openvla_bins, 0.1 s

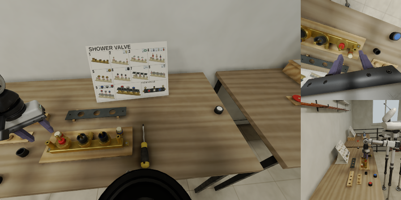R -381 116 451, 1 68 73, -81 43 -39, 48. Base. Head -6 47. Camera 559, 0 -68 -73

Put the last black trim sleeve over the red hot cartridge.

112 131 129 128 122 123 112 128 128 128 128 128
